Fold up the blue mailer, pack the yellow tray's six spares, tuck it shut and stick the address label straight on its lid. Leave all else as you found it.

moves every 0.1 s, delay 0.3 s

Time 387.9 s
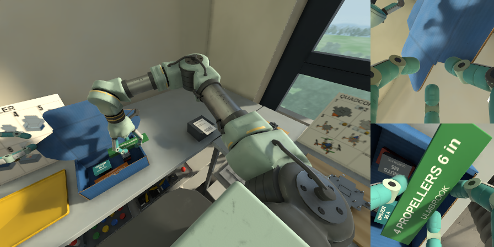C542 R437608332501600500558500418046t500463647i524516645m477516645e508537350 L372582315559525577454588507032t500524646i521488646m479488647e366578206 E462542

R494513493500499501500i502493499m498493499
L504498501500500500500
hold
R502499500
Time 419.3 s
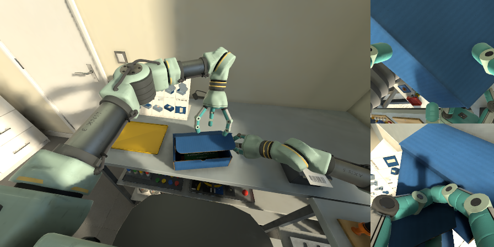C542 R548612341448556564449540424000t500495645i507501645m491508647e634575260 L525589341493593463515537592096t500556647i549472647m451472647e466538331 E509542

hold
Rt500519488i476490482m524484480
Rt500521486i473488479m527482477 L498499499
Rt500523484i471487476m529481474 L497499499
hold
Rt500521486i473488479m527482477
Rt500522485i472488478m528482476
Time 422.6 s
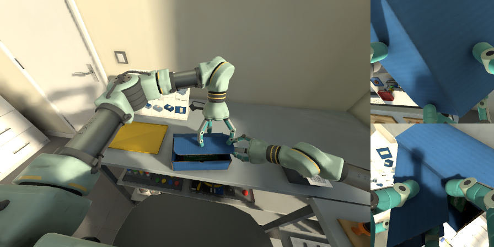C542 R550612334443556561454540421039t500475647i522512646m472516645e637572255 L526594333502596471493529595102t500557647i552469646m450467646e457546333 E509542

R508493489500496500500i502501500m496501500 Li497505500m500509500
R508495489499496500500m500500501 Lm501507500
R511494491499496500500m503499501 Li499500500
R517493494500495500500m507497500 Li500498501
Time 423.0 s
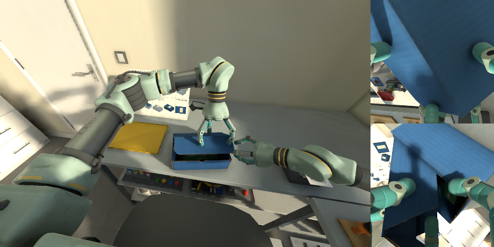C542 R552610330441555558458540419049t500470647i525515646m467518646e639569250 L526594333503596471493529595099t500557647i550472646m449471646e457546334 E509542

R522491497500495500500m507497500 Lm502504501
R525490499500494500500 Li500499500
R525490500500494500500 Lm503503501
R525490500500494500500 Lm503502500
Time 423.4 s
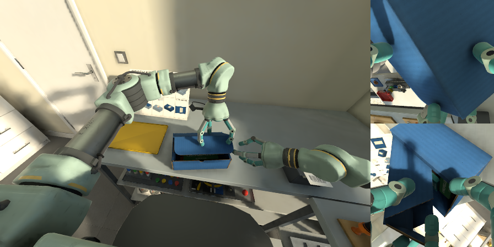C542 R557609327438556555462540416047t500470647i526515646m470517647e641565245 L526595333502596471493529595098t500557647i549472647m449473646e457546333 E509542

R524488509499494499500
R524486524497494498500 Lm503501500
R515490543495494497500 Lm503501500
R499502557494495497500e483502563
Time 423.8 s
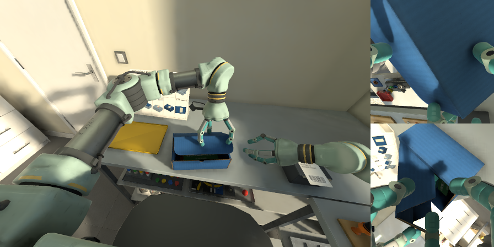C542 R566606327434556550468540414044t500470647i526515646m474515647e642562240 L526595333503596471493529596098t500557647i549472647m450473647e457546333 E509542

R483514565493495496500 Lm503500500
R475520568493495496500
R473521568493495495500
R473521567493495496500
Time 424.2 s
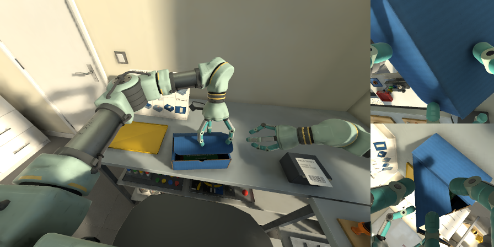C542 R570604342432560542475535410044t500470647i526515646m474515647e640562250 L526595333502596472492529596097t500557647i549472647m451473647e456546334 E509542

R473521564494495495500
R473520560494495496500
R470519553495496496500 Lm501501500
R457517542494496496500
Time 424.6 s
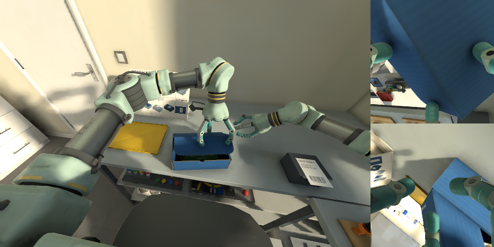C542 R562612365432566532483528406044t500470647i526515646m474515647e627564277 L526595333502596472492529596097t500557647i549472647m452472647e456546333 E509542

R444516529493495495500
R432514513493494495500
R427512501493495495500 Lm500501500
R425511493494495496500
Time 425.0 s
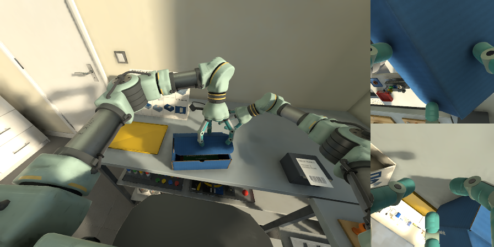C542 R550619383433571522490521403044t500470647i526515646m474515647e605567298 L526595333502596472492529596097t500557647i549472647m452472647e457546333 E509542

R427510490494495496500 Lm500501500
R436512488496496497500
R448513487497498498500
R464513488
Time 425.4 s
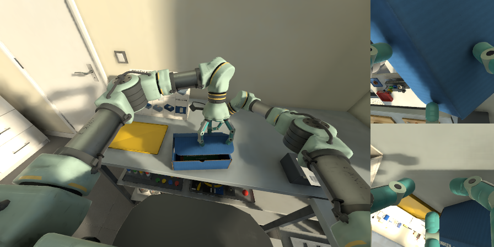C542 R526624384436576511498513401044t500470647i526515646m474515647e585567309 L526595333502596472492529596097t500557647i549472647m452472647e457546333 E509542

R477509491
R488504493
R495501496
Lm499500500
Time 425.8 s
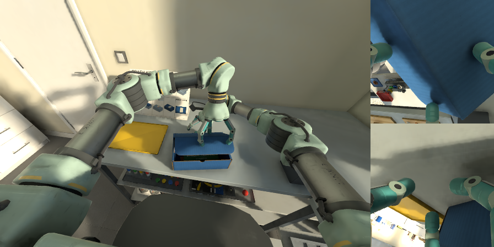C542 R509629380437578507501509400044t500470647i526515646m474515647e574569312 L527595333502596472492529596097t500557647i549472647m451472646e457546333 E509542

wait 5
R501498497 L501500499
hold
hold
hold
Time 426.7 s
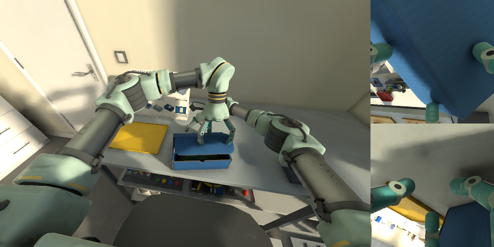C542 R507630380437578507500509400044t500470647i526515646m474515647e573570312 L526595333502596472492529596097t500557647i549472647m451472646e457546333 E509542

R500499497 L499500498t500499500i499500500m500501501
R501500492500502500500 L497502494505503501500t500497499i496502500m504503500
R503501487500504500500 L495505491510505501500t500493500i491505500m509506500
R504501485500504500500 L495504491510505501500t500490499i487508499m515509499
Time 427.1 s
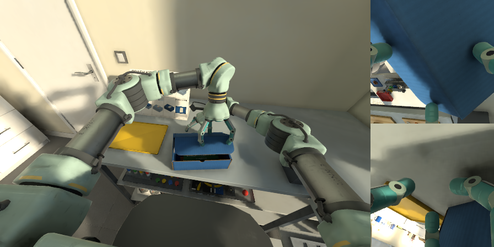C542 R507630380437578507500509400044t500470647i526515646m474515647e574570312 L527595333503596471493529596097t500557647i549472647m451471646e457546333 E509542

R504501487500504500500 L497503494t500502500i501500500m500501500
R502500491 L499502498505501500500t500503500i506497500m494498500
L499504499507500500500t500502500i507497500m493497500
L499504499511500500500
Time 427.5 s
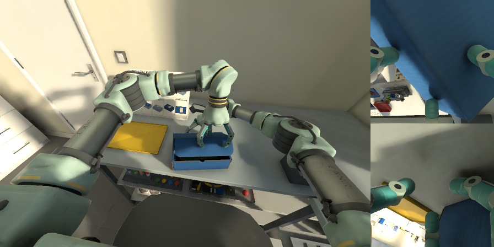C542 R508631376438578509497509401044t500470647i526515646m474515647e579570311 L525596331501598480497520598079t500550646i540476646m460476646e456546333 E509542

L499505499512500501500t500497500i499502500m501501500
L499505499513500501500t500491499i488508499m512508499
L500505500512500501500t500483498i478514497m523514497
L500505501512500500500t500476496i469519492m532519492
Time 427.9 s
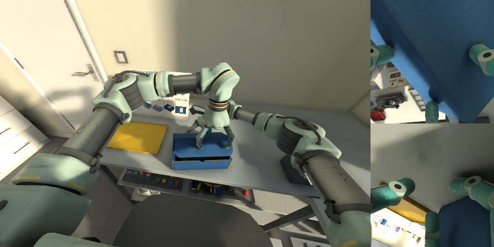C542 R509631375438578510495509401044t500470647i526515646m474515647e582570310 L525598331500599489497511599091t500553646i546472646m454473646e455545333 E509542

L499505501512500500500t500488498i484510496m516510496
L499505501513500500500t500490499i493506499m507506499
L499505502513500500500i500503502m500503502
L499506502514500500500t500498501i504501503m496501503
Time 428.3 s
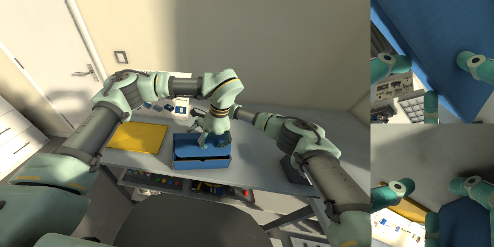C542 R509631375438578510495509401044t500470647i526515646m474515647e582570310 L525599332500600503497497600045t500536645i524484643m477484643e456544333 E509542

L499507502514500500500t500504502i509499503m491499503
Ri500503501 L499507502514500501500t500509502i512497503m487496503
L500507502513500501500t500506501m490498502
L500506502512500500500i508500502m492500501
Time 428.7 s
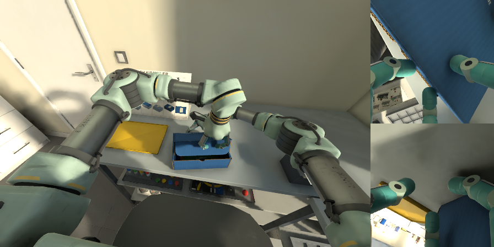C542 R509631375438578510496509401044t500470647i526513646m474515647e581570310 L525601333500598518497482598042t500531645i522483644m478483645e456543333 E509542

Ri499503500 L500505501510500500500i505503500m495502500
L499502501i504504500m496503500
Li503505500m498504500
Li503505500
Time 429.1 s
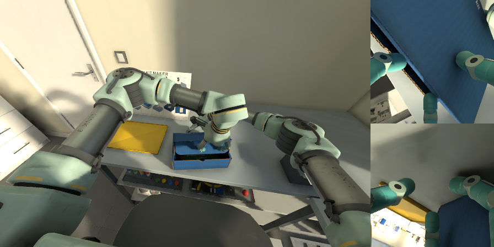C542 R509631375438578510496509401044t500470647i527514647m474515647e581570310 L525603333499595533498467594062t500538646i532477647m467478647e459541332 E509542

L499500500501500500500i502505500m500503500
Ri499503499 Lt500499500i500504500m501502500
Lt500494499i493506498m508504498
Lt500493499i491506498m510505498
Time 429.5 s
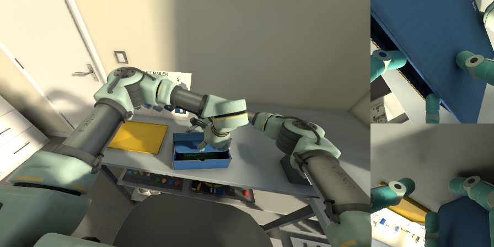C542 R509631375438578510496509401044t500470647i526515647m474515647e581570310 L525604333499593536498464593063t500538646i534479647m465480647e459541332 E509542

L499500500499499500500t500496499i493504499m507503499
Ri501503500 L500502498498499500500t500501500i500501500m499500500
L500504497500499500500t500504501i505499501m495498501
Ri501503501 L499507495504500500500m494498501
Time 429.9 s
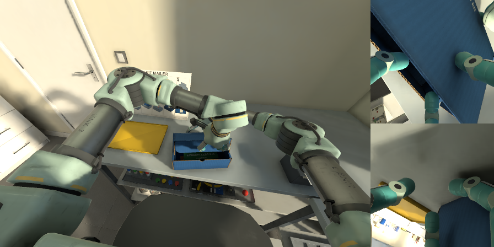C542 R509631375438578510496509401044t500470647i525515646m474515647e581570310 L525604333499593537498463593055t500536646i530481646m471482646e460541332 E509542

Ri501503501 L499510494508500500500t500502500i505499501m494499501
L499513494510500501500t500501500i504500501m495500501
Ri501503500 L500514493511500501500i504501500
L500514493511500501500t500501500i504502500m496501500
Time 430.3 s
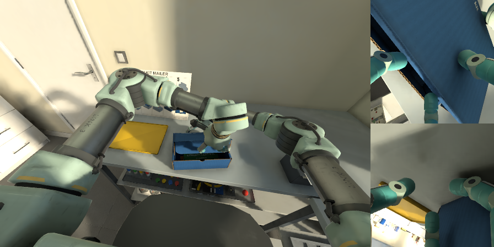C542 R509631375438578510496509401044t500470647i526515646m474515647e581570310 L526605333499592538497462592063t500541647i533479646m467479647e460541332 E509542

L499513493509500500500e514502497
L499511494506500500500i503502500e511499497
L499508496503500500500i500502500m501501500
Ri500502500 Lt500493498i492505498m509505498
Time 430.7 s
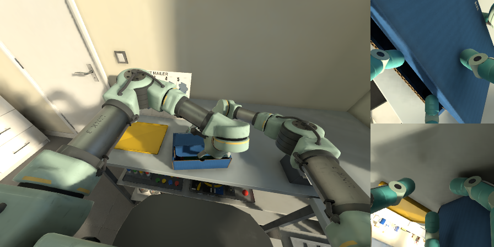C542 R509631375438577510496509401045t500470647i526515647m474515647e581570310 L526609331498588548497452588069t500543647i536478647m463478647e465542331 E509542

Lt500492499
hold
hold
hold
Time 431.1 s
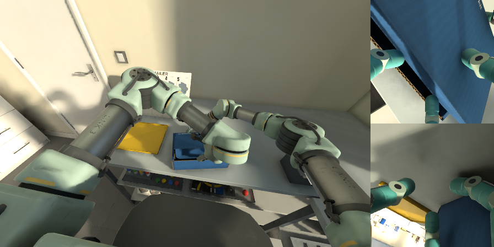C542 R508631375438578510496509401045t500470647i526516647m474515647e581570310 L526612330498585553497447585067t500543646i535479646m465479646e468541330 E509542

L499501499501500500500i498503500
L498502498t500496499i499502500m501502500e502498499
L498503498t500498500i503501501m498500501e504497498
L498502497499499500500t500502500i507498501m493497501e501495499
L499497494489499500500t500503500i508498501m492497501
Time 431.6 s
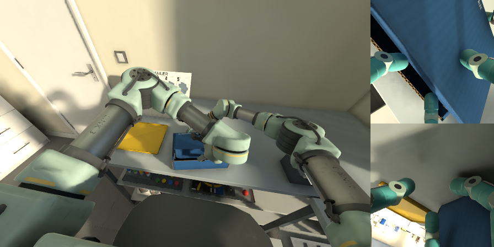C542 R509631375438578510496509401045t500470647i526516647m474515647e581570310 L526612330498585553497447585062t500542646i531480645m468480646e468541330 E509542

L499492490480499500500i508498500m492498500
Ri500501500 L499491487480500499500t500504500i509498500m492498500
L499495486t500504500i508498500m492498500
Ri500499500 L499500486i503498500m497498500
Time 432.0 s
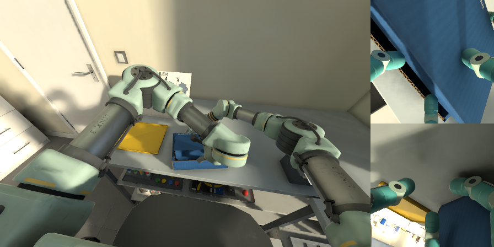C542 R508631375438577510496509401045t500470647i526516647m474515647e581570310 L525613329498585552497448585071t500546647i536477646m464477647e469539330 E509542

R500497499t500501500i500498500m501499500 L500504488i500499500m500499500
R502493501t500504499i495496498m506497498 L500508491
R503487505t500503500i497498500m503499500 L500513493t500497500
R508478510t500505499i494497498m506497498 L500517494t500496500i499501500m501501500
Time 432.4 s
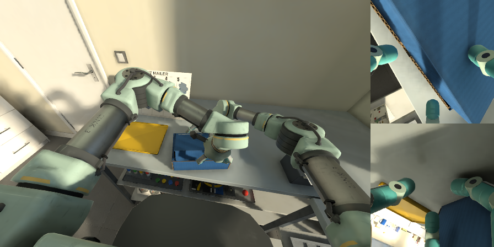C542 R509631375438578510495509401045t500470647i526517647m474515647e582570310 L525612325499593537497463593086t500552647i544475646m456475647e465541331 E509542

R513470512t500510496i488493495m513493495 L500520494t500495500
R524464508t500502500i498499500m502498500 L500521495t500494500
R534461502t500506499i493496498m507496498 L500520496t500494500
R542460498501500500500t500498502i502501502m498501502 L500516497t500494500
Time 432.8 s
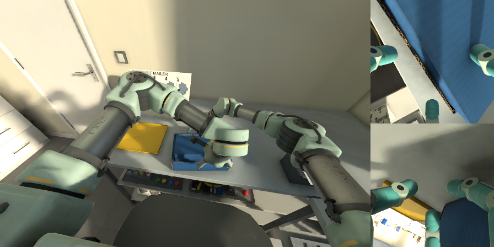C542 R510628377438578510495509401036t500474646i523513646m478513646e581569311 L525615322499593537497463593087t500553646i544475646m456475647e466544331 E509542

R544461495502499500500t500504499i494496498m506497498 L500512497t500494500
R546464493503497501500t500497502i505502503m495503503 L499507498
R548467491505495502500 L499504499
R551473488507492503500 L499499500t500493500
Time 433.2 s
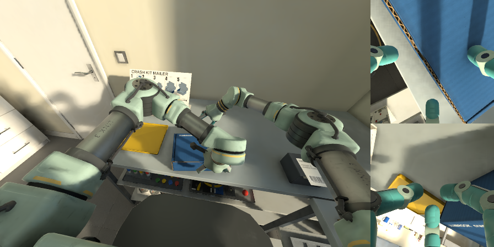C542 R520616379438578510495509401021t500480645i515509644m485509644e587561309 L526622321499593537497463593084t500551647i543475646m457475647e468549331 E509542

R552478486510490504500 L499492500t500492500
R553483483513488505500 L499482501t500492500
R553485482515486506500 L498472503498501500500i497501500m503501500
R554486480515486506500 L494466506498506500500t500496499i492504499m508504499
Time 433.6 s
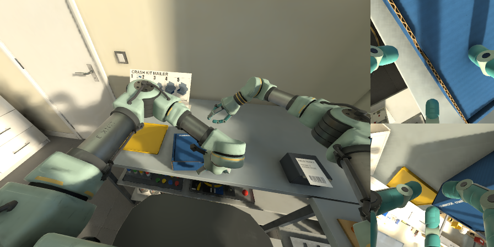C542 R537604377436576512500515401028t500477647i519511646m481511647e599555304 L526623321499592538497462592085t500552646i543475646m457475647e468549332 E509542

R553486480515485506500 L488465510498512499500t500491499i485509498m515509498
R553487480515485506500 L480471517498523498500t500499500i499501500m501501500
R552488482515485506500 L473478524498533496500t500492499i492504499m508505499
R547489483514487505500 L468484528498540496500t500502501i502499501m498499501
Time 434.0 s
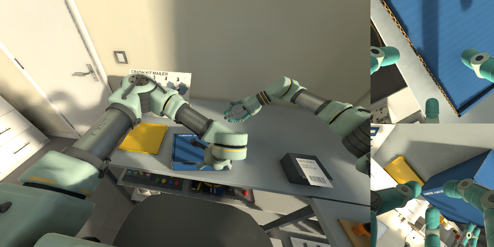C542 R555599371429569513513532406029t500477647i520511647m481511647e612556294 L525616322499593536498464593075t500544646i540477646m460477646e465544331 E509542

R540490486512489505500 L467485529499542495500t500499501i499501501m501501501
R530492488510491503500 L467485528502541494500t500497500i496502500m504502500
R522494490507493503500 L468485528504541493500t500497500i498501500m503501500
R512496494 L467486528506541492500t500495499i494503499m506503499
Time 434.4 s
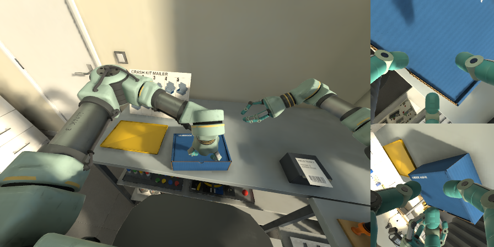C542 R573595365422561513525549416029t500477647i520511647m481511647e619558287 L518608329514594531529466590058t500537646i532481646m468482646e444540333 E509542

L467486529508541491500t500488497i486508495m514508495
L467486529510540490500t500499500i499501500m501501500
L469487528511538490500t500493499i492505498m508505498
L474491523510531491500t500501502i502499503m497499503
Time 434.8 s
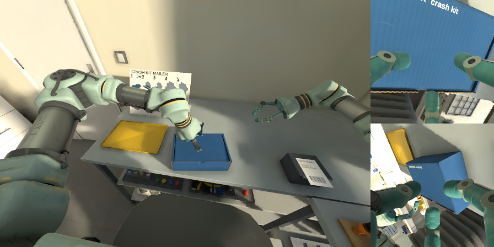C542 R583593362419557511530558424029t500477647i520511647m481511647e621558285 L508603339534591522565460565053t500535646i530483646m471483646e418542329 E509542

L482495516508523493500t500496499i494503499m506503499
L490498508505513496500t500487495i484509493m517509493
L496499503t500501501i503498501m497498501
hold
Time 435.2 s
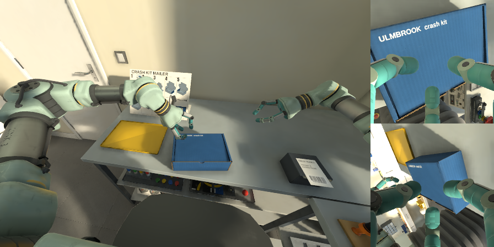C542 R583593362419557511530558424029t500477647i520511647m481511647e621558285 L498599349552584513580446526036t500527645i522487645m478488645e400547321 E509542

hold
hold
hold
hold
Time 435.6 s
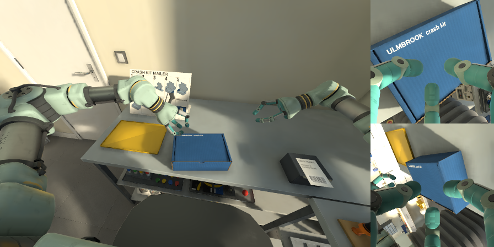C542 R583593362419557511530558424029t500477647i520511647m481511647e621558285 L496598351557582510581443514032t500526646i520488645m480488645e396549319 E509542

hold
R498499498
hold
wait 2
B499500499
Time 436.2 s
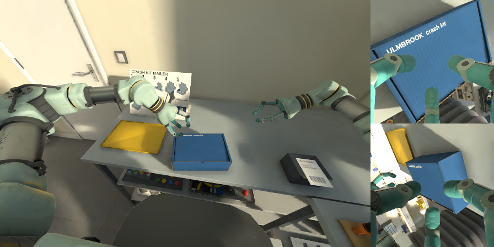C542 R583593362419557511530558424029t500477647i520511647m481511647e621558285 L496598351556582510581443514041t500528647i525486646m475485646e396549319 E509542

B491500494
B477501486
B460502476
B448504468
B441504463
B442504464
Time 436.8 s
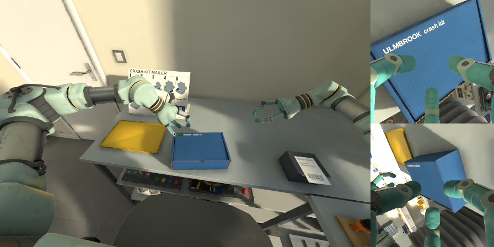C543 R583594361419557510530557424029t500477647i520511647m481511647e621558282 L495599350556582510581443515041t500528647i525486646m475485646e396549317 E509542

B450503469
B465502478
B482501488
hold
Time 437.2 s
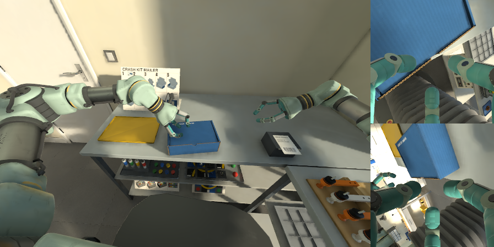C542 R583592362419557511530558425029t500477647i520511647m481511647e622558285 L495597351556582511581443514041t500528647i525486646m475485646e396549321 E509542

hold
hold
hold
hold
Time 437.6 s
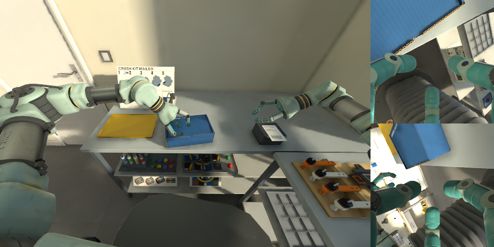C542 R583593363419557511530558424029t500477647i520511647m481511647e621558288 L496598352556582510581443514041t500528647i525486646m475485646e397549322 E509542

hold
hold
hold
R499499500
